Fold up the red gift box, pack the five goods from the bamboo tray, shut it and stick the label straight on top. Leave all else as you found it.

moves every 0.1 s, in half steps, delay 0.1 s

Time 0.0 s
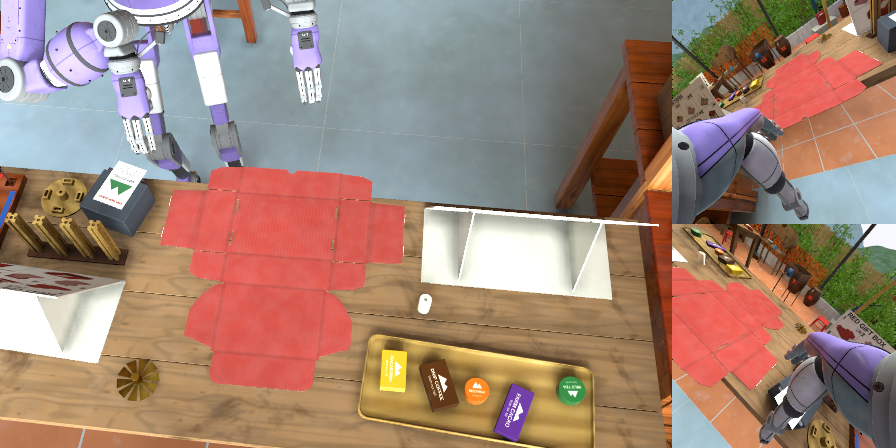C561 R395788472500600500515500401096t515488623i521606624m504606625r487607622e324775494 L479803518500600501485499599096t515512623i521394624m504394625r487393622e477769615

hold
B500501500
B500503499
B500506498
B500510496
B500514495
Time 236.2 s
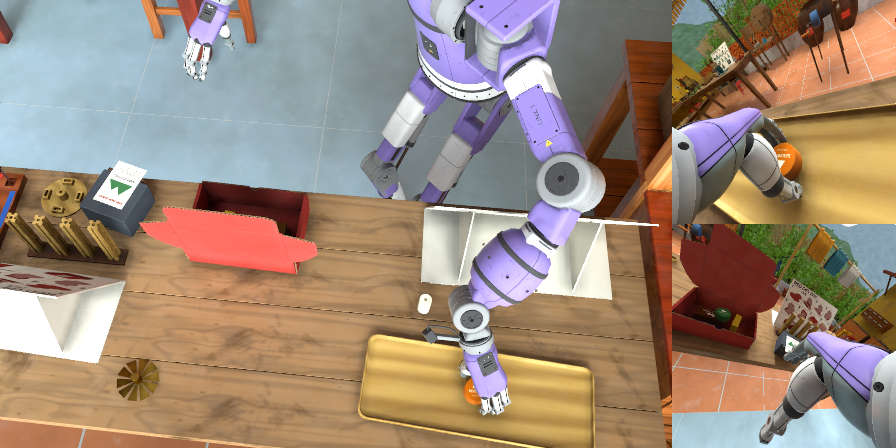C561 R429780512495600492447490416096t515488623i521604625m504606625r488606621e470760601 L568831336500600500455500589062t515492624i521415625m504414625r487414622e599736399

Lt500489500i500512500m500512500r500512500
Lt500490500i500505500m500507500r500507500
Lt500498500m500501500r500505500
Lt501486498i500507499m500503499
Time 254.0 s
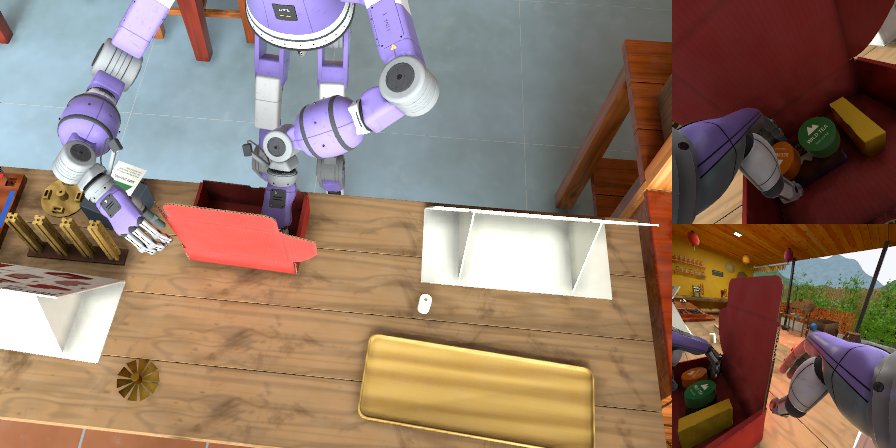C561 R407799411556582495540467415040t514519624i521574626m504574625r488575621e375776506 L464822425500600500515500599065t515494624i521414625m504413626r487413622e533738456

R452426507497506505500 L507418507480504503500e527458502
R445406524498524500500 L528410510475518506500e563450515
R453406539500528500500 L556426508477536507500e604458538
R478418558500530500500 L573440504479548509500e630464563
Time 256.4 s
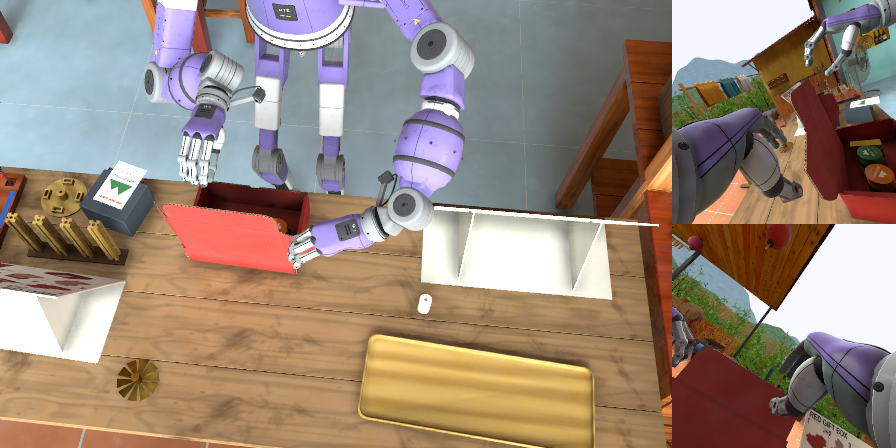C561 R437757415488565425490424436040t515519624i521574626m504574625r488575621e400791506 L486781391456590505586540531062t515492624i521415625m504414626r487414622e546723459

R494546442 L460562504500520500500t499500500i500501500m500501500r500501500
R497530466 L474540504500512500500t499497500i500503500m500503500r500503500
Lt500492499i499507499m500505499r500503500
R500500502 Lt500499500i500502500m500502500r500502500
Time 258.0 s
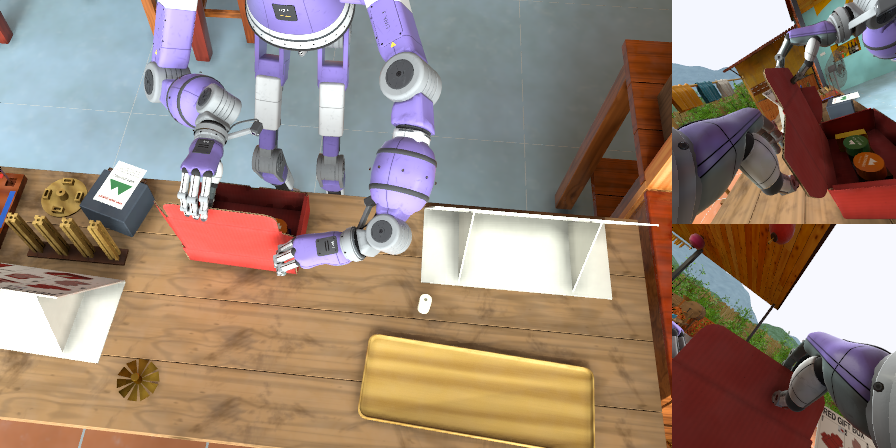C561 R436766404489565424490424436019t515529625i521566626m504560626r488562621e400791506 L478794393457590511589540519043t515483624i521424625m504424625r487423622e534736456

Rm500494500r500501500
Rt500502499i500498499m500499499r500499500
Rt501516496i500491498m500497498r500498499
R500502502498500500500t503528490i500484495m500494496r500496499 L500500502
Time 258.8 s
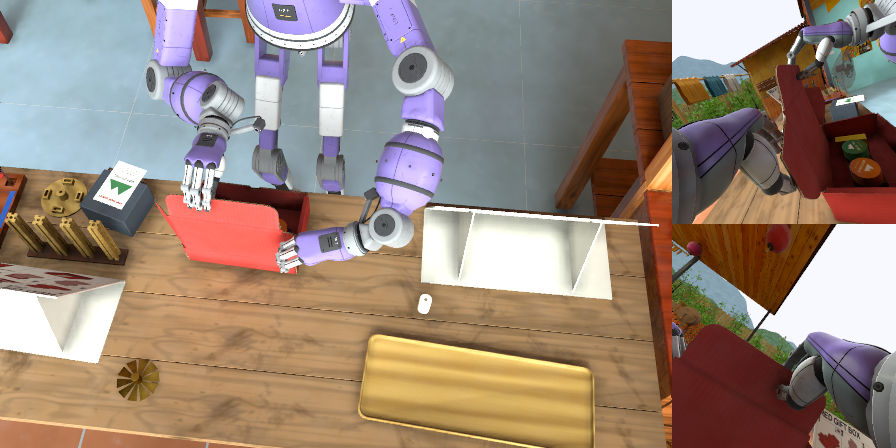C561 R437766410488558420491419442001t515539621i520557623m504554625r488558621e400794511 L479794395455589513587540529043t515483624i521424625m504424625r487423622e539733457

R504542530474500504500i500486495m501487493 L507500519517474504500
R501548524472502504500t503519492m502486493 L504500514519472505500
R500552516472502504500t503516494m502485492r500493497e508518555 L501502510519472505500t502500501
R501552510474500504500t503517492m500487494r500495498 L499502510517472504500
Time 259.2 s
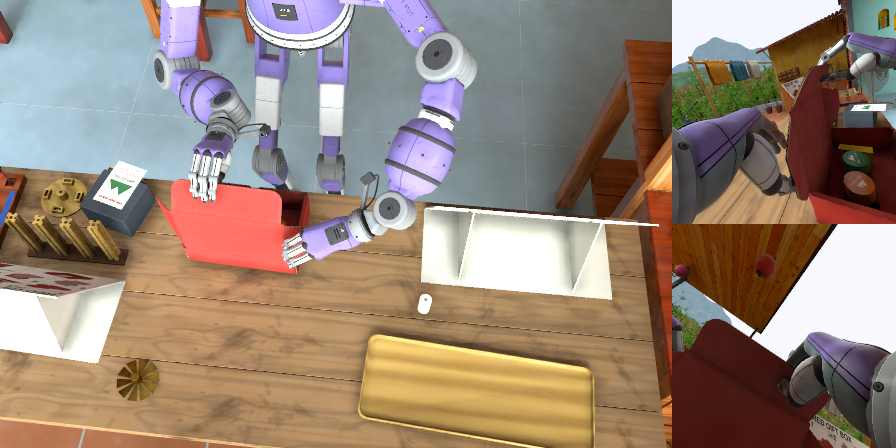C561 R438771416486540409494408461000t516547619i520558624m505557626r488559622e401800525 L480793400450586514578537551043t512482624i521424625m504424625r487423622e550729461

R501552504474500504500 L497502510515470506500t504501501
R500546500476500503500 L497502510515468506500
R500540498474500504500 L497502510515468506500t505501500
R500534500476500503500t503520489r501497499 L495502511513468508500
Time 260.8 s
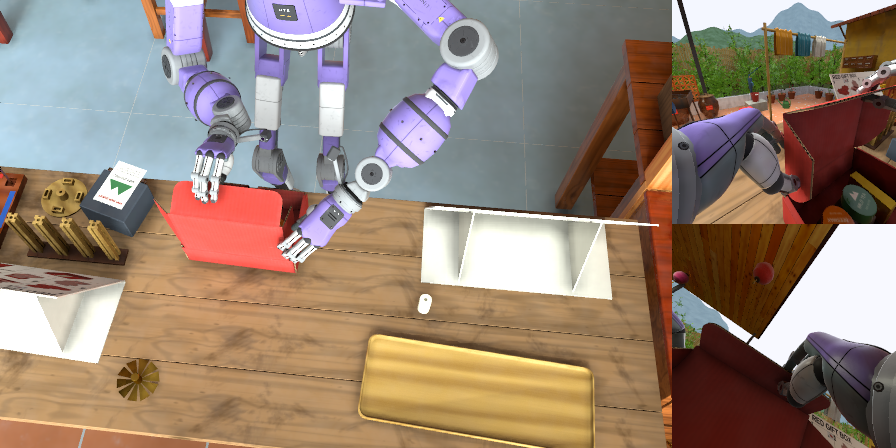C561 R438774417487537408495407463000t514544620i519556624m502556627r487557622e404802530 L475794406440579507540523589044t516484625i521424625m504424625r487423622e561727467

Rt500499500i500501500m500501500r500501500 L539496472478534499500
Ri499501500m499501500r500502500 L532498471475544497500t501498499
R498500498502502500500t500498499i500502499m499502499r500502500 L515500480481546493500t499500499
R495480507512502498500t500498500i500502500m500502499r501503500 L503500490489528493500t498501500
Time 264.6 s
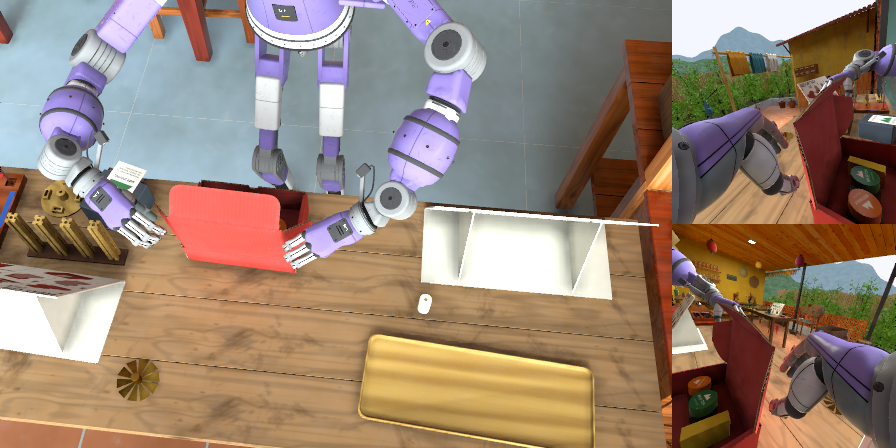C561 R407789411557582496544466417043t515518624i521576625m504576625r487577621e367767504 L480789399447584514570534563044t515483624i521424625m504424625r487423622e554724463

R506500513507524493500 L496500515509478505500
R505500509507526493500 L497502510511474507500
R505502507507528493500 L497502508511472507500
R507502507509530491500 L495502511511470507500
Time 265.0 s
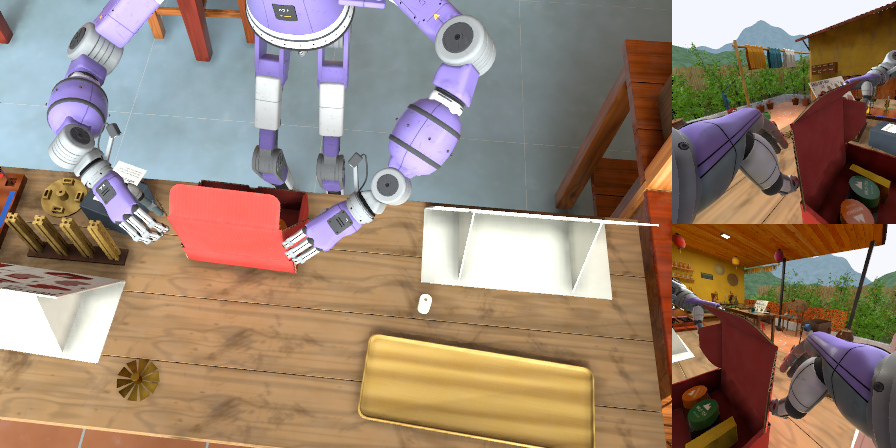C561 R408789413559580491528469409043t514518624i521576625m504576625r487577621e364769512 L480789402442581510557531576044t515483624i521424625m504424625r487423622e559724466

R507502507509530491500t501499500 L491500511511470505500
R509502507507528493500 L491502509509470505500
R513502504505526495500e488494518 L489502510509470505500
R516500502506516497500t502500500 L487502510508480503500
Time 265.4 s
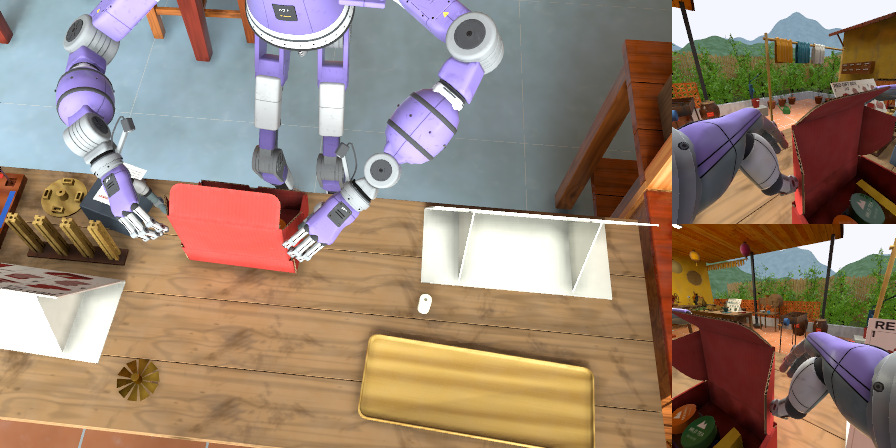C561 R409789414561577482505474404044t514517624i521576625m504576625r487577621e361769518 L478789404437578503537527589044t514483624i521424625m504424625r487423622e564726470

R520498499506504499500 L481500507506492499500t503499501
R524500497504492501500t503501501 L475502506504504497500
R524500499503484504500 L475502506501514496500
R520504513493480511500t504502501 L484504518491518491500t503500500
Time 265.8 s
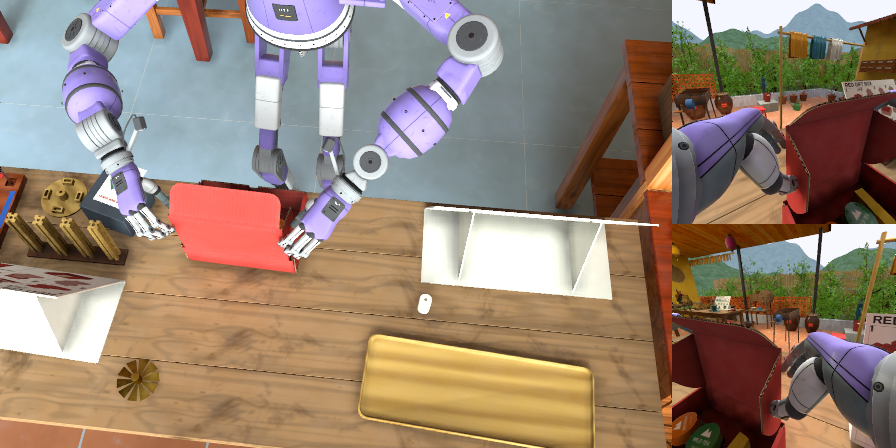C561 R413789414561578482501477403045t513516624i521576625m504576625r487577621e361769517 L474789405437578502530522593043t514482625i521424625m504424625r487423622e564727469

R514510530484480518500t504501500 L493508535480518487500t503500500
R514516542481484523500 L498514547473516484500
R514518544479490523500 L498516547473512484500
R514524544481496523500 L500522546475506483500
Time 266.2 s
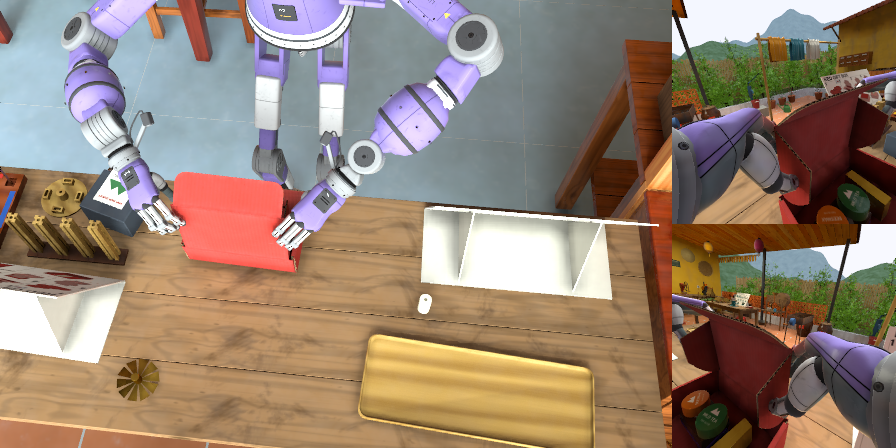C561 R417791420553583483518470406043t515518625i521576625m504576625r487577621e359768519 L473791412445584499544530585043t515482625i521424625m504424625r487423622e565727471

R512528545483500523500 L501528548475500483500
R510532541484504516500 L502532544478496489500t502500500i500501501
R509536537483506508500 L503538538481494497500
R507544535478512503500i500498500 L507546533478488503500
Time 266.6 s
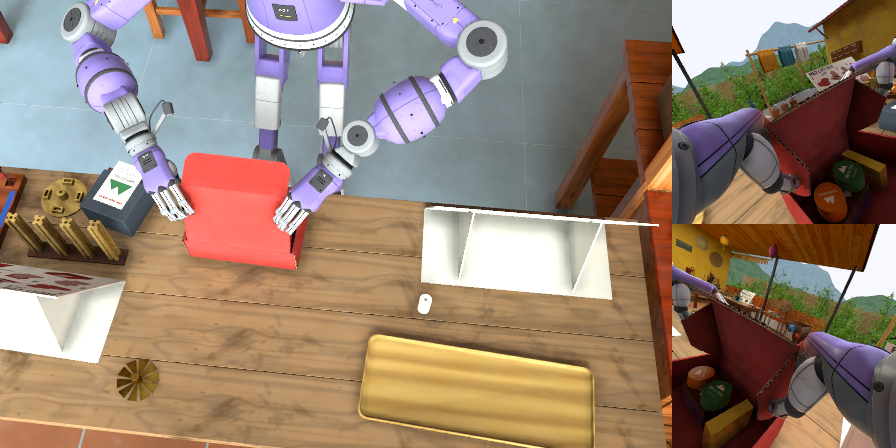C561 R419797429539588471524461411044t516517625i521577625m504576625r487577621e357770529 L474797421455588484549539578044t516482625i521422625m504424625r487423622e570737476

R503548534476516501500 L508546531477482505500i500502500
R499532522484512502500t501501500 L507530519484486504500t501500500
R499512508494506501500i499497500 Li500503499
R498506498i499496500
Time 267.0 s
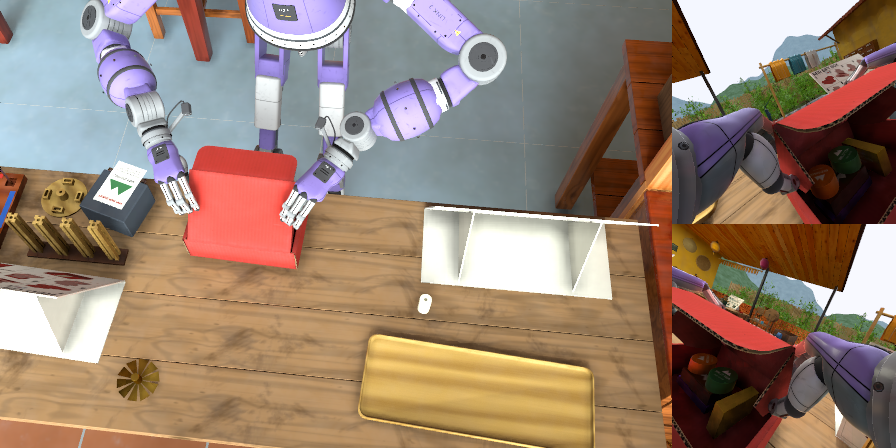C561 R419805435534583456518448416045t516517625i521578626m504576625r487577621e362779542 L475804426456583467541551575045t516483625i521423626m504424625r487423622e573751483

Rt501501499 L498504500
R496498501t501498499i500499499m500503500r500503500 L500504500500498502500t501498500
R475474510506502503500t501492499i500505499m500509500r500508500 L507512495495490511500
R456446518511504509500t501490500i500508500m500509500r500509500 L512518488493484519500
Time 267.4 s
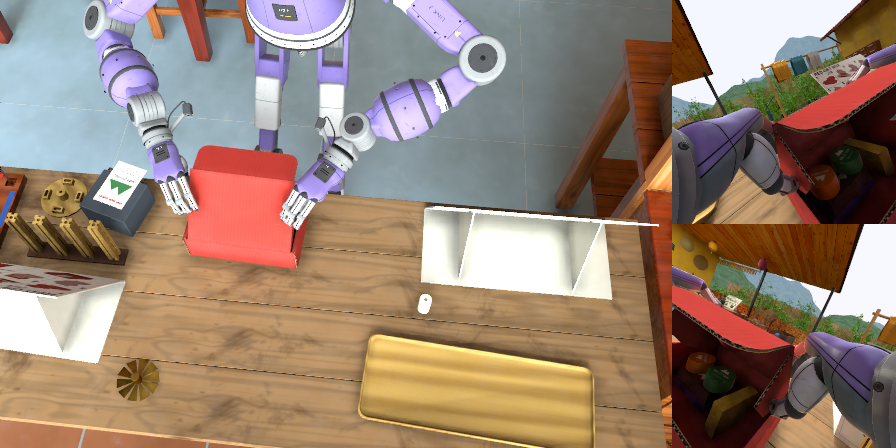C561 R419805435533583455517448416045t515516624i521577626m504577625r487577621e363780543 L475805426455583467540552576045t515484625i521424625m504424625r487423622e573752484

R459424524516506514500t500492500i500508500 L509520491490494518500
R474416528522508515500t499497501e457434480 L503518495491506509500t501499499i500503500
R497424525525508517500i500501500e474454461 L500518498492518503500
R521442519523508517500 L496518501494528499500i500505500
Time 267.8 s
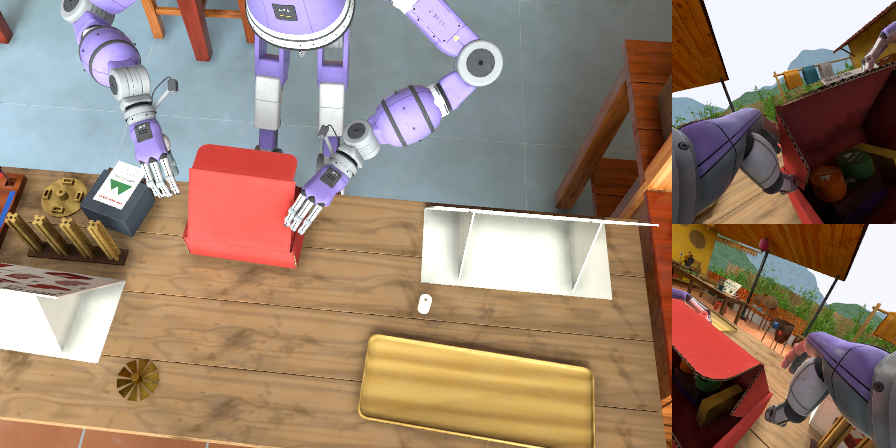C561 R411790440524590464517460410063t516507624i521586625m504585625r487586621e353767541 L477808424448575460531561573044t516482624i521422625m504424625r487423622e573759488

R548460511520508515500 L494518503493530495500e499510508
R572478506518506514500 L497516505495526495500t500499500i500506499e497514508
R589488504516504512500 L499514504497516496500t499500501e499512506
R599494502514504512500 Li501507499e498508502
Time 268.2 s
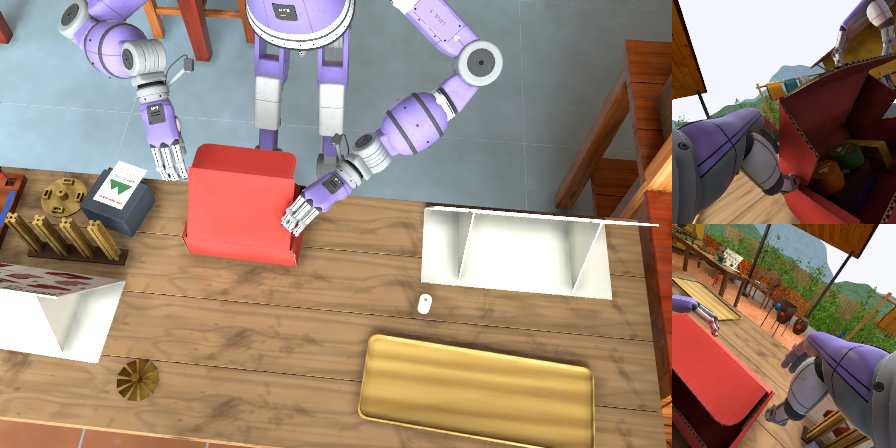C561 R420781444512597478515476404063t515508625i521586625m504585625r487586621e358769525 L476809424442574466545564562043t517481623i520421626m504424625r487423622e573761491

R601502498514504510500 Lt498503501i501508499
R602510494511504509500 Lt497505501i501509500
R596524495507504505500 Lt497506501
R587536498500502502500 L496510503502502498500t496507501i500510500
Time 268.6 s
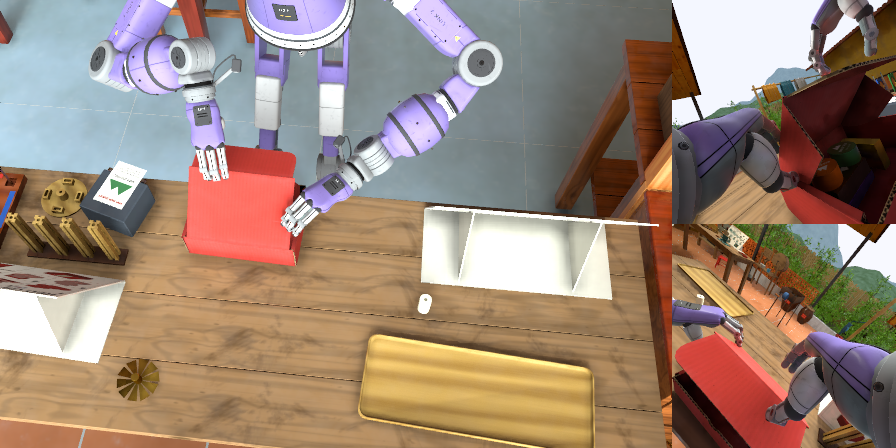C561 R441782444504599487513487402063t515508625i521586625m504585625r487586621e377776503 L476810424441574467547564561041t517478624i521421625m504424625r487423622e573762491

R551548507488498498500 Lt496507501i500510499
R516558514479498495500e481530553 Lt496508501
R495558505481498495500e468520557 L498510502t496509500
R492556489490498497500t500501500 Lt496511500i500504499
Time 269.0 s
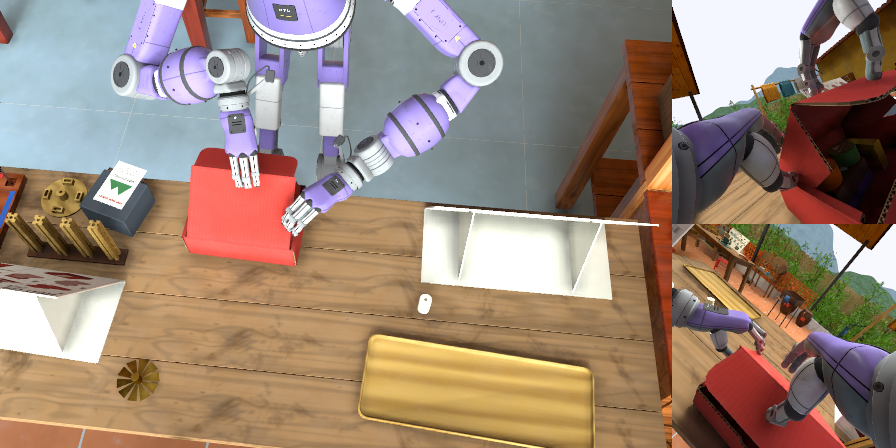C561 R454792445504598480513480403063t515507625i521586625m504585625r487586621e384782504 L476810424441575468547563561037t516478624i521427625m504424625r487423622e573762491

R492550473500500500500 L500510500t497512500i500501499
R492542469506500501500t498503499 Lt497513501i500497500
R493524477t498505500 Lt497514501i500494501
Rt497508500 Lt497515501i500494501
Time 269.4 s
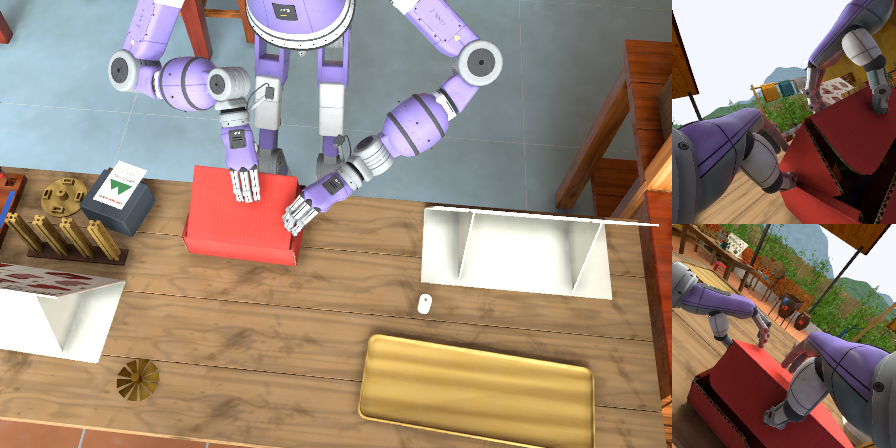C561 R453801441505598479513478403068t517503624i521585625m504585625r487586621e383784508 L476810425441575468548563561035t515477624i521430624m504424625r487423622e573762491

Rt498508500 Lt498516501
Rt499508500 Lt498517501
R497504496t500509500
R495506497498496500500 L498514502t499518501
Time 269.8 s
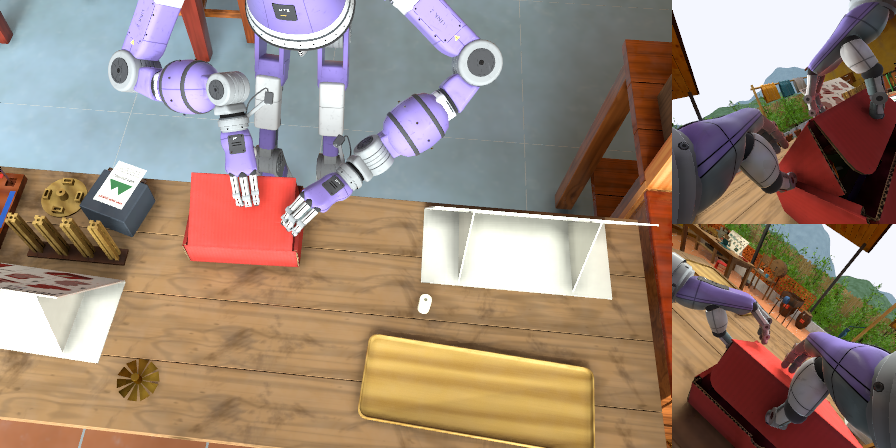C561 R452803440505598479513479403065t514505624i521585625m504585625r487586621e383784508 L476810424441575468547563561039t514478624i521424625m504424625r487423622e573762491

R492510497496490499500t500509500 L498518502t499519500
R490514497494488499500 L498520502
R487516496494490499500t499508501 Lt498520500
R489520495492494497500 Lt498522501
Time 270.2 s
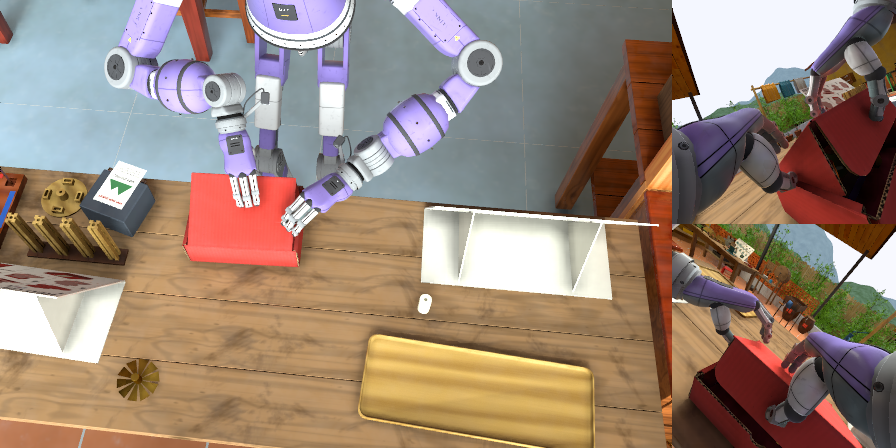C561 R452804440507597477519476405062t516508624i521585625m504585625r487586621e380784510 L476810424441574468547564561039t515478623i521424625m504424625r487423622e572762491

R492524499490496497500 L498516502t498523501
R495526505490498497500 Lt498524501
R495524507492498497500t497505500 Lt498525500
R497518505 Lt498525500
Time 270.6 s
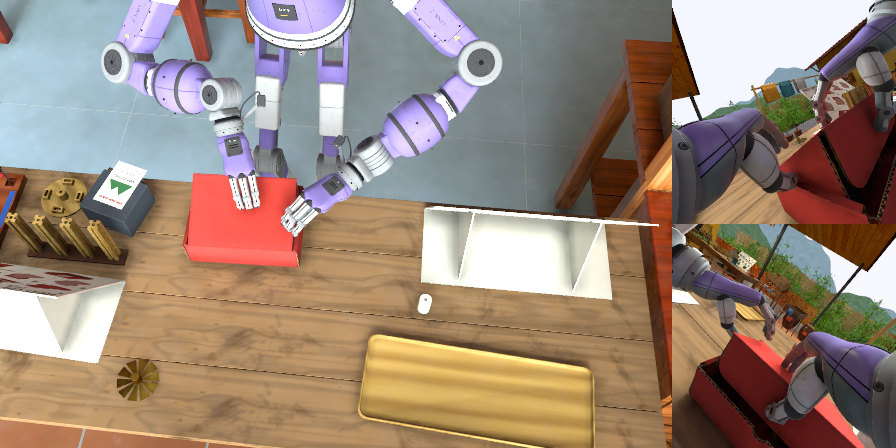C561 R451808441509595471521470407061t517510625i521586625m504586625r487586621e377785516 L476810424441574468547564561039t515478624i521424625m504424625r487423622e573762491

Rt496504499i501498500 Lt498526500
Rt497503499i501498500m500499500r500498500
Rt499506499i500496500m500498500r500496500 Lt498526499
Rt499507500 Lt497527499
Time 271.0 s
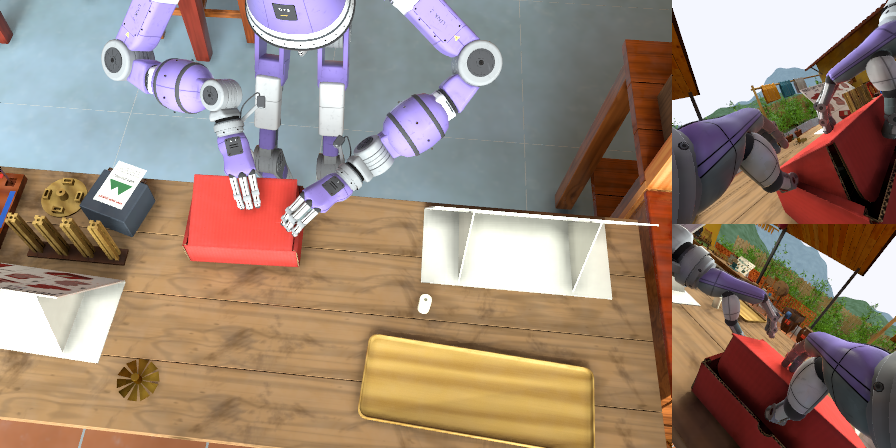C561 R451809442510594469521467408064t516508625i521587625m504587625r487586621e377786518 L476810424441574468547564561040t516479624i521424625m504424625r487423622e573762491

hold
R496504501508500503500 L499512504t497527499
R493504507523500509500 L501500504
R492502513532498512500e500480460 L503488504t498526498
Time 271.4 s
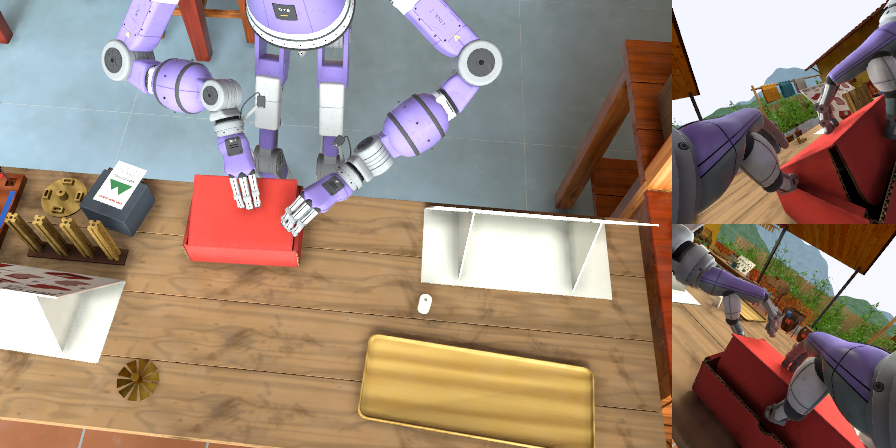C561 R451809442510595470521469407064t517509625i521588625m504588625r487582621e377785518 L476809424441574468547564561042t515481625i521424625m504424625r487423622e573762491

R492502515534498511500m500495500e502478459 L506482503t499521498
R494504517534498511500t499505500i500494501m500494500r500498500 L512478500t500505499
R497506519534498509500t499494500i500499500m500497500r500504500 L516476498t501484501
R501510520534500509500i500499500m500498500 L520478497t502480501
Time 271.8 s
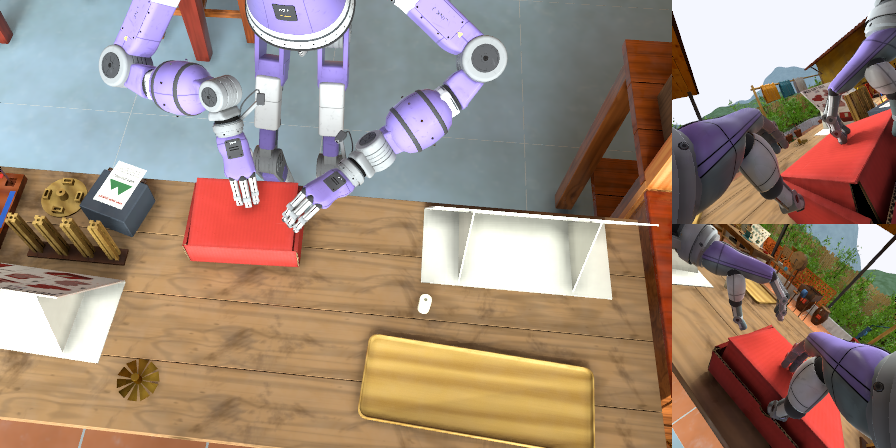C561 R449810446502600494524493403056t515515625i521586625m504587625r487582621e378782509 L477805424442575468548563561065t513504623i521424625m504424625r487423622e575758491

R501496494490500497500 L494506501t501484500
Lt501492500
hold
hold
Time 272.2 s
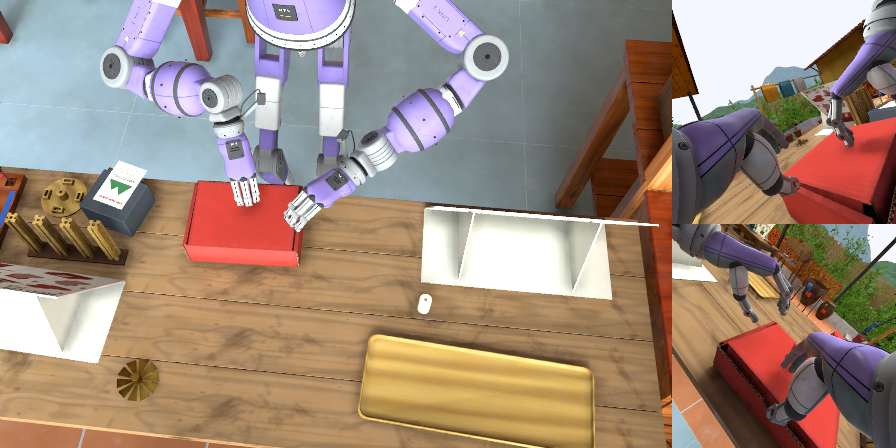C561 R449810447501600496524496403061t514509625i521585625m504585625r487586621e378782509 L477805425442575469548563561045t515484624i521424625m504424625r487423622e575758491

hold
R501504506510500503500 L508494499
R502506514521502505500 L514486498
R504508516527502508500 L518482499
